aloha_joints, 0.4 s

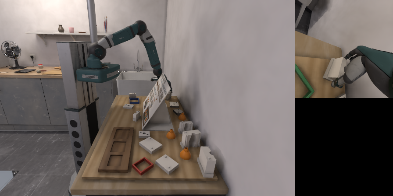R joints -40 57 102 -20 -28, 510 381 76, 27 -14 -95, 47 88 0, 57, tips 15 -2 124, 15 96 125, 6 43 73. Torso joints 810. Base. Camera 626 -952 528, -21 91 -36, 97 24 2
[-0.706, 0.992, 1.785, -0.341, -0.482, 0.59, 0.015, -0.002, 0.124, 0.015, 0.096, 0.125, 0.006, 0.043, 0.073, 0.810, 0.000, 0.000, 0.000]

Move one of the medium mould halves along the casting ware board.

[-0.706, 0.968, 1.796, -0.327, -0.482, 0.59, 0.015, -0.002, 0.124, 0.015, 0.096, 0.125, 0.006, 0.043, 0.074, 0.810, 0.000, 0.000, 0.000]
